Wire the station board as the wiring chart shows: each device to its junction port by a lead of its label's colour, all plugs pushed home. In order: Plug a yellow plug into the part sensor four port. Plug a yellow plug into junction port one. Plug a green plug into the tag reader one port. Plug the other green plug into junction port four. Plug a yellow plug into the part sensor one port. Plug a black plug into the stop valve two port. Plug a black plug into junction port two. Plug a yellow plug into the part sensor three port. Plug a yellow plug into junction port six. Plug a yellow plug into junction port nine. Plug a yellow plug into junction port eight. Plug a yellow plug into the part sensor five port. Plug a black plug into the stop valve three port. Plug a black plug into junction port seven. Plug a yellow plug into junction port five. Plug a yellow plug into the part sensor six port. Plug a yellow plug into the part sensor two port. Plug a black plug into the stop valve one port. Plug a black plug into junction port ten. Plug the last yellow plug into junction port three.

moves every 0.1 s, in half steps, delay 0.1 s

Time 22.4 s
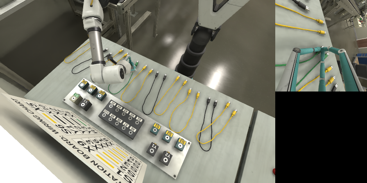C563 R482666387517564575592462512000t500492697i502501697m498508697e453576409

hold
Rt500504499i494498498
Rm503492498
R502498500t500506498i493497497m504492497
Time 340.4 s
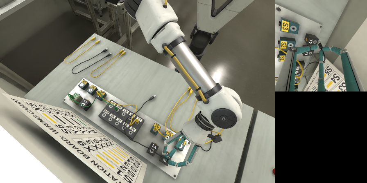C563 R523643253459579454449438440014t500478700i508507699m494504699e501550350

R488506515
R493506509
R497504506
R500502504
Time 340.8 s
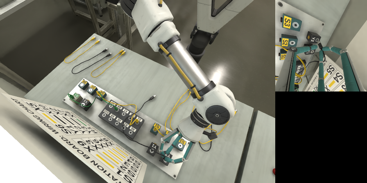C563 R521644255459579453449438440014t500478700i508507699m494504699e499550351

hold
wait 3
R504500500
R504502498
R504504498
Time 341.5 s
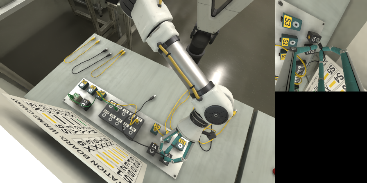C563 R521645255459579454449438440014t500478700i508507699m494504699e499551351

R502504500
hold
R502502502
R502502500
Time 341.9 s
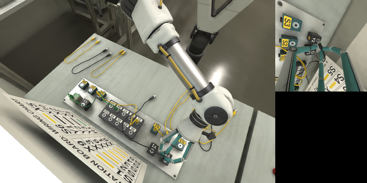C563 R521646255459579454449438440014t500478700i508507699m494504699e499551351

R502504500
hold
R504504500
R504504500
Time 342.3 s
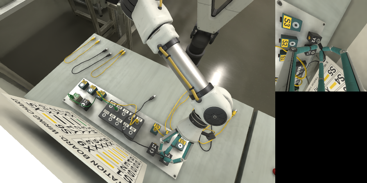C563 R521646255459578454449438440014t500478700i507507699m494505699e499552351

hold
R502498500
hold
Rm509498497
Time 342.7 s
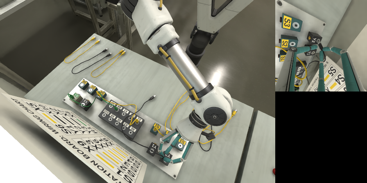C563 R521647255459578453449438440015t500478700i507508699m493506699e499552351

R504498500m509499497
hold
hold
R504500500
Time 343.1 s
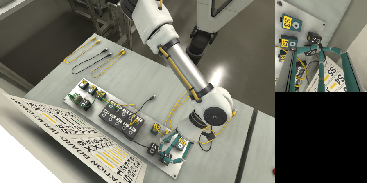C563 R521647255459579454449438440015t500478700i507508699m493506699e499552351

R506502501
R508504499
R512504497
R515504495
